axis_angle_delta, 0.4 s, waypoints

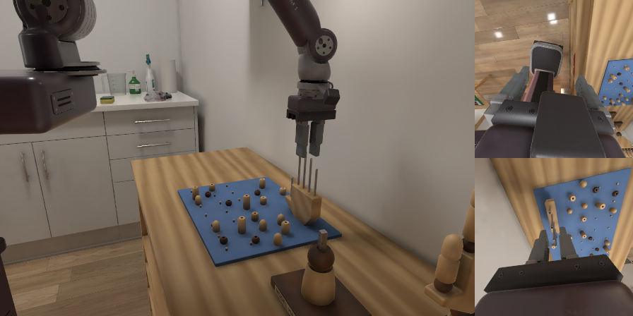R 116 -661 188, 0 1 -100, -29 96 1, 24. L 347 -48 276, 0 0 -100, 0 -100 0, 94. Base. Camera -555 -450 394, 95 -7 -31, -8 -100 0

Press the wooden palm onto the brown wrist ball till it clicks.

right position: -0.1 -0.1 -7.3; rotation: -0.93 0.38 0.00 0.7
left position: 0.0 0.0 0.0
base: 0.0 0.0 0.0
